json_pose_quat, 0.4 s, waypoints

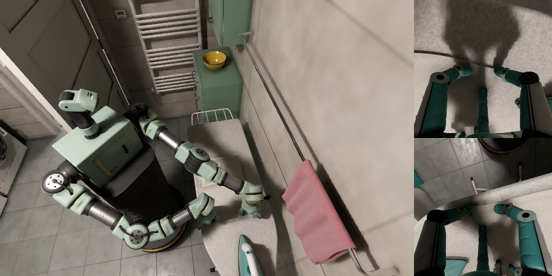R 525 77 898, 0 1 -100, 2 100 1, 47, tips 0 -32 147, 27 16 146, -27 16 147. L 682 237 897, 4 0 -100, 99 -10 4, 47, tips 0 31 147, 27 -16 146, -27 -15 146. Camera 746 -144 2005, -38 47 -80, 81 58 -4
{"right": {"position": [0.525, 0.077, 0.898], "rotation": [0.001, -0.011, -1.000, -0.003], "gripper": 0.047, "thumb": [0.000, -0.032, 0.147], "index": [0.027, 0.016, 0.146], "middle": [-0.027, 0.016, 0.147]}, "left": {"position": [0.682, 0.237, 0.897], "rotation": [0.014, 0.742, 0.670, 0.016], "gripper": 0.047, "thumb": [0.000, 0.031, 0.147], "index": [0.027, -0.016, 0.146], "middle": [-0.027, -0.015, 0.146]}}

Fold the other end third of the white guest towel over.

{"right": {"position": [0.526, 0.077, 0.892], "rotation": [0.001, -0.010, -1.000, -0.003], "middle": [-0.028, 0.016, 0.147]}, "left": {"position": [0.681, 0.236, 0.893], "thumb": [0.000, 0.032, 0.146], "index": [0.027, -0.016, 0.147], "middle": [-0.027, -0.015, 0.147]}}
